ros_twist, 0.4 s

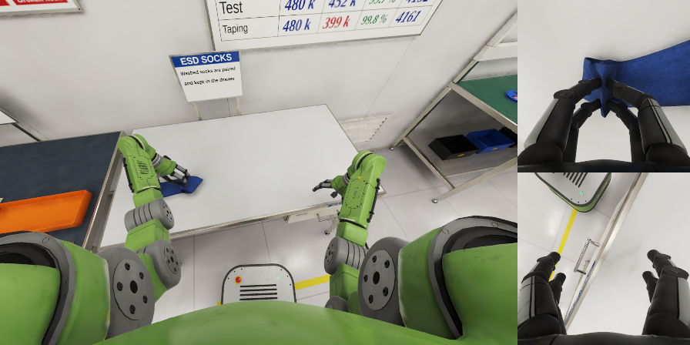R 416 -325 848, -3 17 -98, 79 61 9, 126, tips 18 -71 147, 18 71 147, -18 71 147, -18 -71 147. L 534 338 847, -4 -40 -92, 10 91 -40, 2, tips 18 9 147, 18 -9 148, -18 -9 148, -18 10 147. Base. Camera 104 -2 1548, 55 -2 -83, -3 -100 0

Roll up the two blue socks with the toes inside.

right_twist: {linear: {x: 0.000, y: 0.001, z: 0.000}, angular: {x: 0.00, y: 0.00, z: 0.00}}
right_gripper: {position: 0.126}
right_thumb: {thumb_x: 0.000, thumb_y: 0.000, thumb_z: 0.000}
right_index: {index_x: 0.000, index_y: 0.000, index_z: 0.000}
right_middle: {middle_x: 0.000, middle_y: 0.000, middle_z: 0.000}
right_ring: {ring_x: 0.000, ring_y: 0.000, ring_z: 0.000}
left_twist: {linear: {x: 0.000, y: 0.026, z: -0.021}, angular: {x: -0.14, y: 0.01, z: 0.10}}
left_gripper: {position: 0.000}
left_thumb: {thumb_x: 0.000, thumb_y: 0.000, thumb_z: 0.000}
left_index: {index_x: 0.000, index_y: 0.000, index_z: 0.000}
left_middle: {middle_x: 0.000, middle_y: 0.000, middle_z: 0.000}
left_ring: {ring_x: 0.000, ring_y: 0.000, ring_z: 0.000}
cmd_vel: {linear: {x: 0.000, y: 0.000}, angular: {z: 0.000}}
